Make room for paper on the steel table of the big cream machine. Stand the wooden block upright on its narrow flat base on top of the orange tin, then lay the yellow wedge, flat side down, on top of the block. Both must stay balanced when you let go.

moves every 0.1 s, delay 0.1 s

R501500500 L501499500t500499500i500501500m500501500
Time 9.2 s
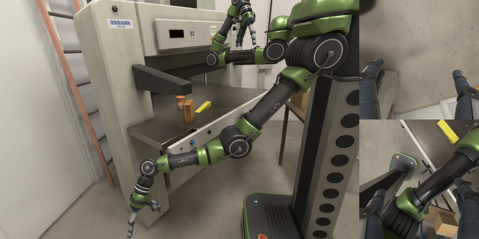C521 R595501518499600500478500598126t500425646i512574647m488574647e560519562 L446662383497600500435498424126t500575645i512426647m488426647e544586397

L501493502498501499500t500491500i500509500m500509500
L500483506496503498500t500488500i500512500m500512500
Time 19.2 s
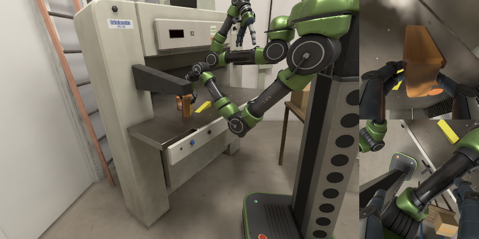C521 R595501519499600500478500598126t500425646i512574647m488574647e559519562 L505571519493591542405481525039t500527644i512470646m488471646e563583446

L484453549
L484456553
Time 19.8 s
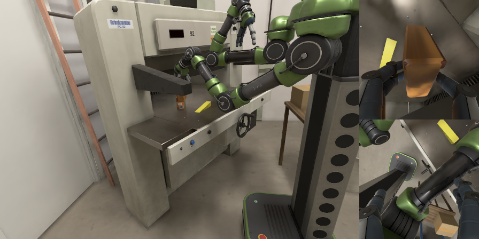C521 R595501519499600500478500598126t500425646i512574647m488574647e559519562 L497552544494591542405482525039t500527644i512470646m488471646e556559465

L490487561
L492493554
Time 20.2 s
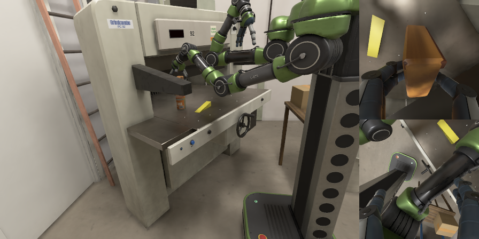C521 R595501519499600500478500598126t500425646i512574647m488574647e559519562 L494548563493591541405482525039t500527644i512470646m488471646e556542473

L498498522
L499499512
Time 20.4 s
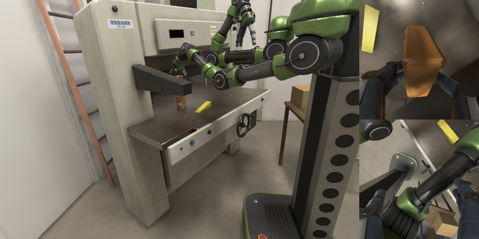C521 R595501519499600500478500598126t500425646i512574647m488574647e559519561 L494548569493591542405481525039t500527644i512470646m488471646e556537475

Lt500473490i500527491
hold
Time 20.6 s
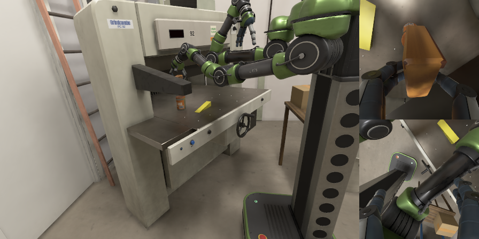C521 R595501519499600500478500598126t500425646i512574647m488574647e559519561 L494548571493591542405481525039t500527644i512470646m488471646e557535475

hold
hold
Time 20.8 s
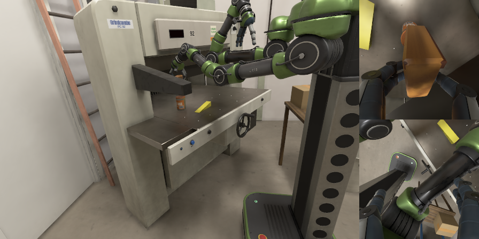C521 R595501519499600500478500598126t500425646i512574647m488574647e559519561 L494548571493590542405481525039t500527644i512470646m488471646e557535475

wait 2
L502497497
hold
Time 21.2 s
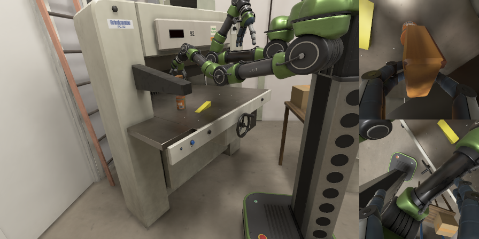C521 R595501519499600500478500598126t500425646i512574647m488574647e559519562 L494548571493590542405481525039t500527644i512470646m488471646e557535475

hold
hold
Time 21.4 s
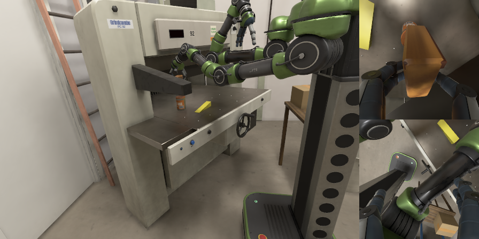C521 R595501519499600500478500598126t500425646i512574647m488574647e559519562 L494548571493590542405481525039t500527644i512470646m488471646e557536475

L501505498499500499500
L501512499498500497500
L502517499
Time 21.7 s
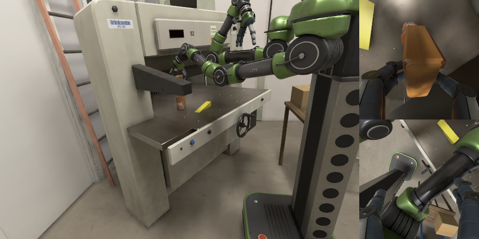C521 R595501519499600500478500598126t500425646i512574647m488574647e559519562 L494550571494591541405482525039t500527644i512470646m488471646e557535475

L502518499
L502515499499500499500
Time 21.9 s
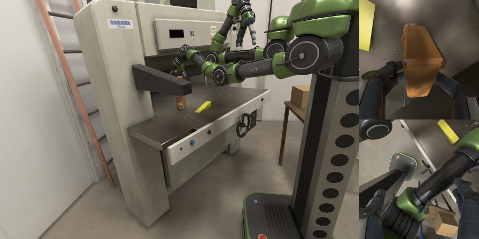C521 R595501519499600500478500598126t500425646i512574647m488574647e559519562 L494552571495591541405484525039t500527644i512470646m488471646e556536475

L502511499
hold
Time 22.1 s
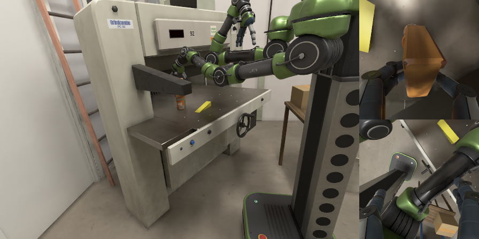C521 R595501519499600500478500598126t500425646i512574647m488574647e559519562 L494555571496592540405484525039t500527644i512470646m488471646e557536475

hold
Lt500474491m500526491
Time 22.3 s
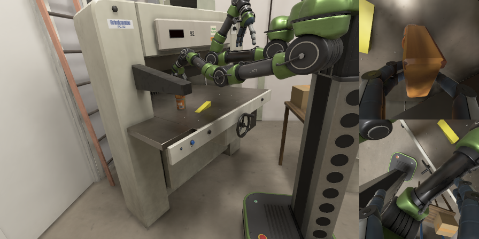C521 R595501519499600500478500598126t500425646i512574647m488574647e559519562 L494556572496592540405484526039t500527644i512470646m488471646e557536475

hold
hold
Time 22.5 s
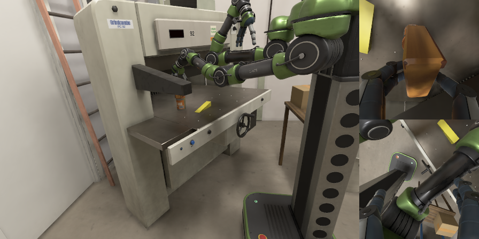C521 R595501519499600500478500598126t500425646i512574647m488574647e559519562 L494556572496592540405484526039t500527644i512470646m488471646e557536475

L501500498t500486496i500514496m500513496
Lt500499500i500499500m500500501
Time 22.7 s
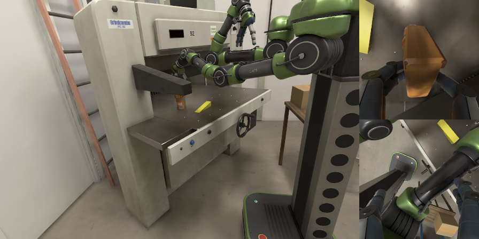C521 R595501519499600500478500598126t500425646i512574647m488574647e559519562 L494556572496592540405484526040t500528644i512470646m488471646e557536475

Lt500501500i500498500m500498500
Lt500502500i500497500m500497500
Lt500503500i500497500m500497500
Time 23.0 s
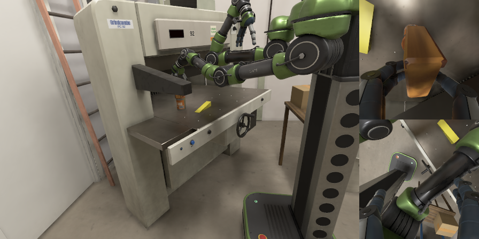C521 R595501519499600500478500598126t500425646i512574647m488574647e559519562 L494556572496592540405484525044t500530645i512468647m488469647e557536475

Lt500508500i500493500m500492500
Lt500518500i500487500m500486500
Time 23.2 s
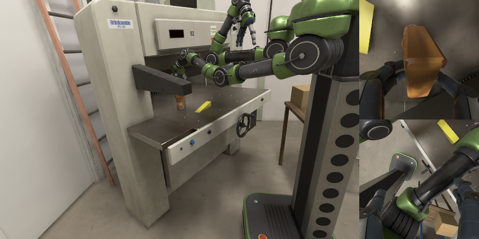C521 R595501519499600500478500598126t500425646i512574647m488574647e559519562 L494557572496592540405484526049t500532645i512465647m488467647e557536475

Lt500515501m500487500
hold
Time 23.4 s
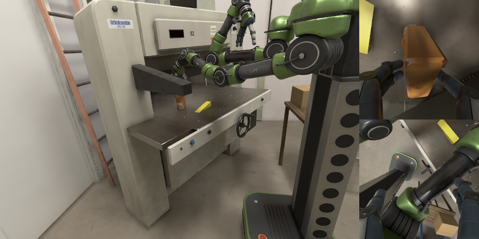C521 R595501519499600500478500598126t500425646i512574647m488574647e559519562 L494557572496592540405484526070t500544645i512457647m488458647e557536475

hold
hold
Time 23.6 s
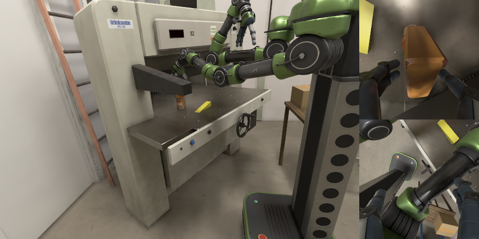C521 R595501519499600500478500598126t500425646i512574647m488574647e559519562 L494557572496592540405484526076t500547646i512454647m488454647e557536475

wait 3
L502489496
L502479493
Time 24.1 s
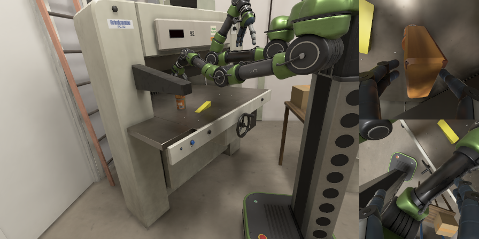C521 R595501519499600500478500598126t500425646i512574647m488574647e559519562 L494556571496592540405484526076t500547646i512454647m488454647e557536475

L504466490499501500500
L508459487498503501500
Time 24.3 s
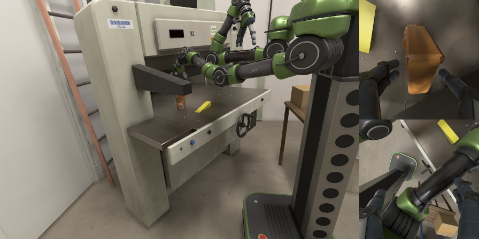C521 R595501519499600500478500598126t500425646i512574647m488574647e559519562 L494552570496592540405484526076t500547646i512454647m488454647e556535475

L519460486495508502500
L531467486493514502500
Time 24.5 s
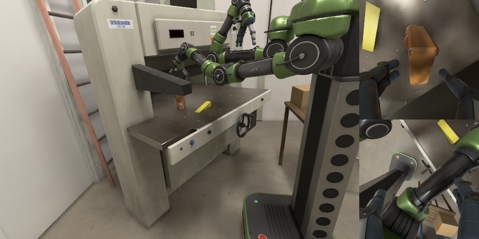C521 R595501519499600500478500598126t500425646i512574647m488574647e559519562 L496545568496592538405484528076t500547646i512454647m488454647e556534475

L544479488495518502500
L551492489500519500500
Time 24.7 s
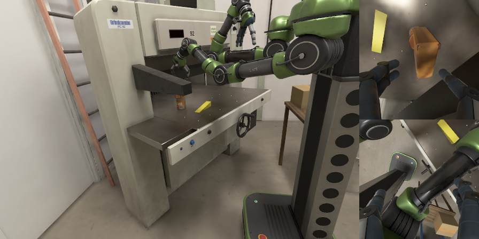C521 R595501519499600500478500598126t500425646i512574647m488574647e559519562 L502541566498594535409484537076t500547646i512454647m488454647e558536476

L551509491508515497500
L547525492514510494500
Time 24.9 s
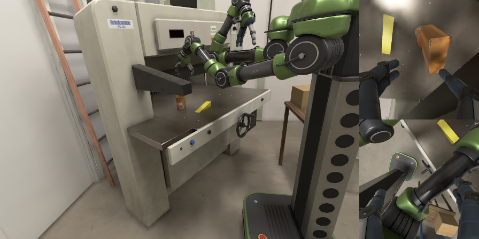C521 R595501519499600500478500598126t500425646i512574647m488574647e559519562 L510541565502593537412483545076t500547646i512454647m488454647e560543475

L541540492516507492500
L537551493514505490500
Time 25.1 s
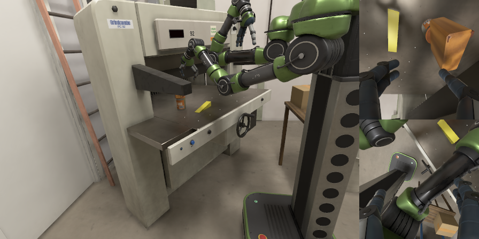C521 R595501519499600500478500598126t500425646i512574647m488574647e559519561 L516547564507589545414483548076t500547646i512454647m488454647e562553472

L533558494510506490500
L530561496505508490500
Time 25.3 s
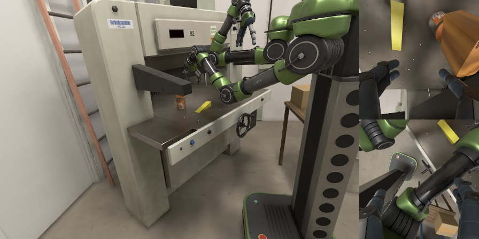C521 R595501519499600500478500598126t500425646i512574647m488574647e559519561 L522555563513586550414484549076t500547646i512454647m488454647e564563467

L528563496502510490500
L527562497500511490500
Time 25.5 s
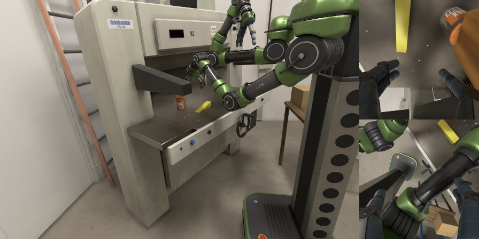C521 R595501519499600500478500598126t500425646i512574647m488574647e559519562 L526565562520584550416488553076t500547646i512454647m488454647e566569463

L525557496499510490500
L522550496499508491500
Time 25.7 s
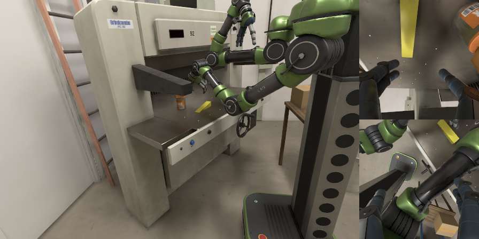C521 R595501519499600500478500598126t500425646i512574647m488574647e559519562 L531577562529583548419494559076t500547646i512454647m488454647e568573460

L518539496500506492500
L514530497500505493500
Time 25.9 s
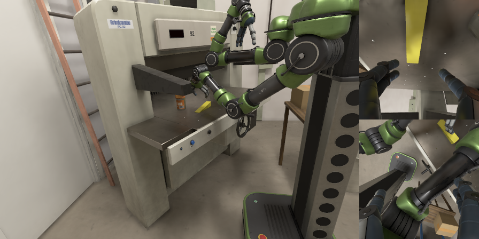C521 R595501519499600500478500598126t500425646i512574647m488574647e559519562 L533582561533582547421497561076t500547646i512454647m488454647e569576458

L510518498
L505509498
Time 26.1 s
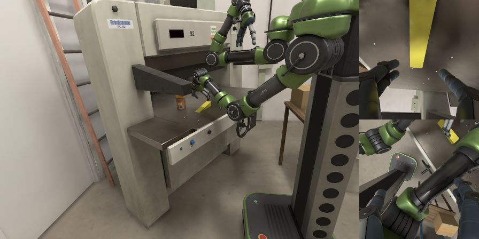C521 R595501519499600500478500598126t500425646i512574647m488574647e559519562 L535586561536581546422500563076t500547646i512454647m488454647e569578457

hold
hold
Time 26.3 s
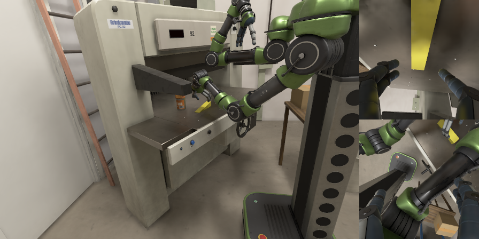C521 R595501519499600500478500598126t500425646i512574647m488574647e559519562 L536586561537581546422500563076t500547646i512454647m488454647e569578457

hold
L504510502t500496500i500504500m500504500
L506520506t500495500i500505500m500505500
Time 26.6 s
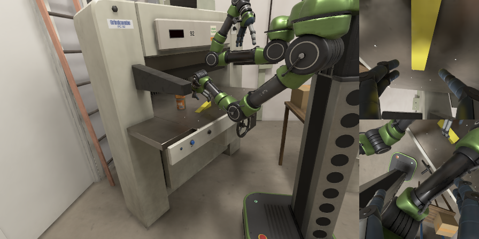C521 R595501519499600500478500598126t500425646i512574647m488574647e559519562 L536587561537581546422500563076t500547646i512454647m488454647e569578457

L509530509t500495500i500505500
L509532510t500499500i500501500m500501500
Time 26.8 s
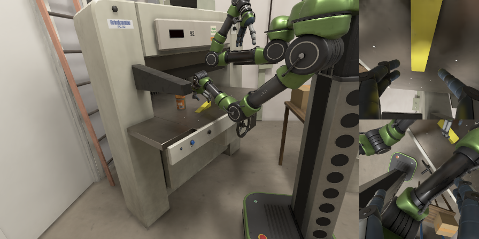C521 R595501519499600500478500598126t500425646i512574647m488574647e559519562 L537591563537581545422500563068t500543646i512458647m488458647e570579457

L508528509t500493500i500505500m500505500
L506522506t500497500i500502500m500503500
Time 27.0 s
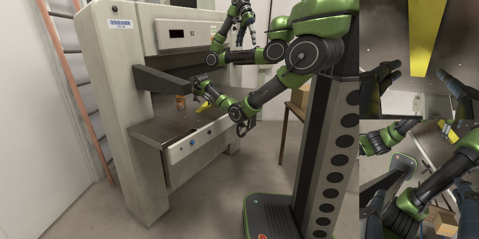C521 R595501519499600500478500598126t500425646i512574647m488574647e559519562 L538595564537581545422501563067t500543646i512459647m488458647e571580456

L504513503t500493499i500506499m500506499
Lt500501500i500501500m500501500
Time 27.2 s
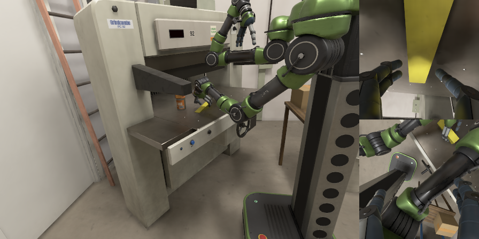C521 R595501519499600500478500598126t500425646i512574647m488574647e559519562 L539599565537581545422500563061t500539646i512461647m488461647e572580456

L502502500m500499500
Li500498500
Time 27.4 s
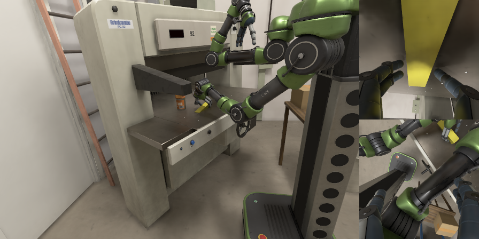C521 R595501519499600500478500598126t500425646i512574647m488574647e559519561 L539600565537581546422500563059t500539645i512463646m488462646e572580456

Li500498501m500499500
hold
Lt500496500i500503501m500504500
Lt500488500i500512500m500512500
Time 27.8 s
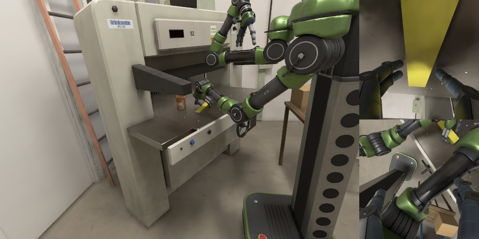C521 R595501519499600500478500598126t500425646i512574647m488574647e559519562 L539600565537581545422500563060t500540646i512462646m488462647e572580456

Lt500488500i500512500m500512500
Lt500488500i500512500m500512500
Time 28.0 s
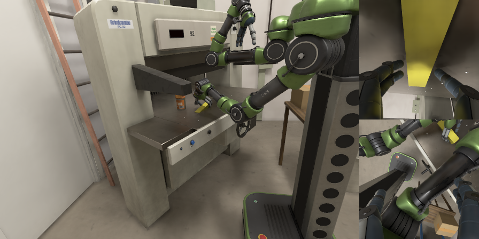C521 R595501519499600500478500598126t500425646i512574647m488574647e559519562 L539600565537581545422501563050t500533646i512466647m488467647e572580456

Lt500495500i500505500m500505500
Li500505500m500505500
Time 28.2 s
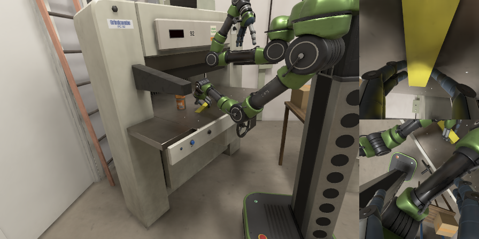C521 R595501519499600500478500598126t500425646i512574647m488574647e559519562 L539600565537581545422501563038t500528646i512472647m488473647e572580456

L500499499t500500499i500505500m500500499
L500493499
L499485499501499501500t500498500i500501500m500502500
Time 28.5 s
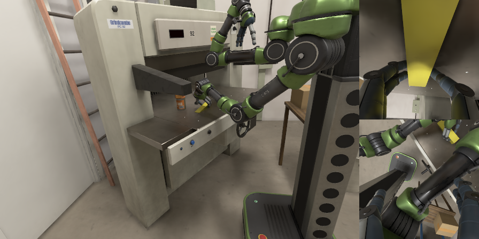C521 R595501519499600500478500598126t500425646i512574647m488574647e559519562 L539600565537581545422501563038t500528646i512473647m488473647e572580456

L496473500501498501500t500485496i500508498m500511498
L492462500501496500500t500476492i500515495m500518495
